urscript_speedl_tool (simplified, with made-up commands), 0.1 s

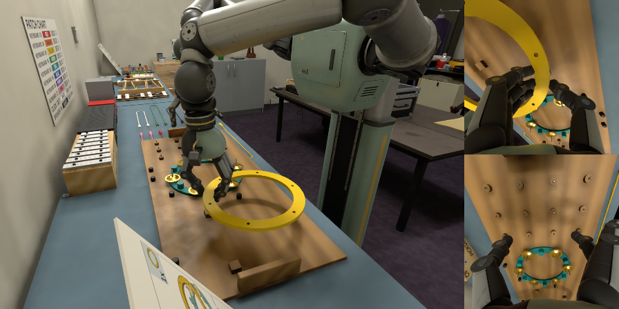R -145 302 904, 0 100 0, 93 0 35, 100, tips 0 -60 145, 23 100 131, 0 58 147, -23 103 129. L -50 328 508, 8 100 -1, -99 8 15, 18, tips 0 20 144, 23 -20 146, 0 -16 146, -23 -20 147. Base. Camera 1239, 0 43 90, 100 0 0

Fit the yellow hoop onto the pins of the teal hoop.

right: speedl(in_tool([0.000, 0.000, 0.000, 0.00, 0.00, 0.00]), a=5)
right: rq_move(52)
right: set_thumb([0.000, 0.000, 0.000])
right: set_index([0.000, 0.000, 0.000])
right: set_middle([0.000, 0.000, 0.000])
right: set_ring([0.000, 0.000, 0.000])
left: speedl(in_tool([-0.015, 0.015, 0.000, 0.00, 0.00, 0.00]), a=5)
left: rq_move(248)
left: set_thumb([0.000, 0.000, 0.000])
left: set_index([0.000, 0.000, 0.000])
left: set_middle([0.000, 0.000, 0.000])
left: set_ring([0.000, 0.000, 0.000])
set_base([0.000, 0.000, 0.00])
